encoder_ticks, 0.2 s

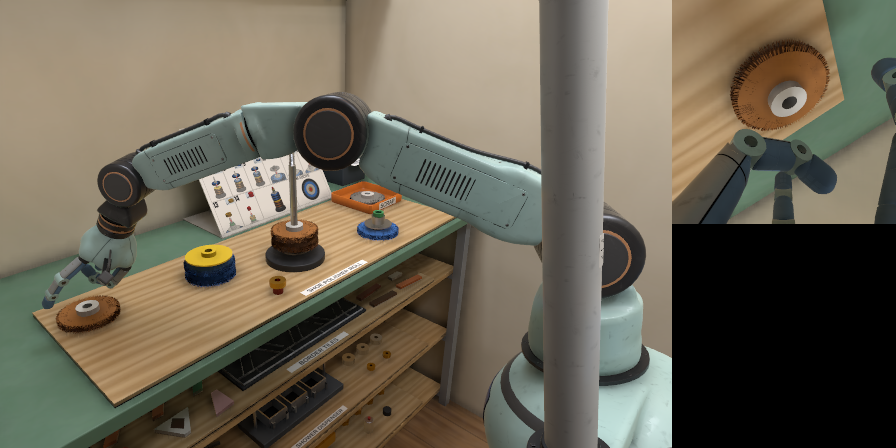R joints -30 54 49 -7 41 3, 655 396 69, 39 23 -89, 77 45 45, 107, tips 0 28 101, 68 39 147, -68 38 147. Torso joints 204. Base. Camera -182 671 535, 61 -68 -40, -75 -67 0
1701,2659,2609,1969,2520,2077,107,0,28,101,68,39,147,-68,38,147,204,0,0,2048

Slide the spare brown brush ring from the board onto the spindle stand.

1706,2663,2635,1969,2489,2076,106,0,27,99,68,39,147,-68,39,147,204,0,0,2048
